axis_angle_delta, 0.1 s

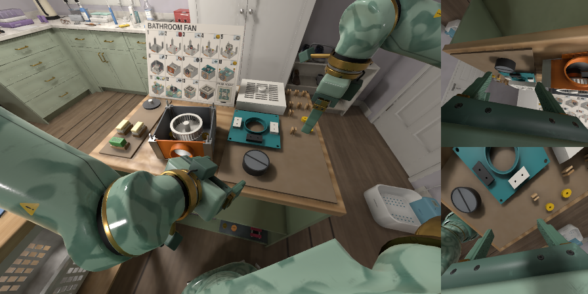R 416 -355 1002, -1 0 -100, 57 -82 -1, 92. L 349 -75 965, 44 -63 -64, 83 56 2, 92. Base. Head -17 50. Camera 187 -23 1259, 61 -19 -77, -29 -96 0

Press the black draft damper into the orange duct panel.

right position: -0.1 1.0 -0.5
base: 0.0 0.0 0.0
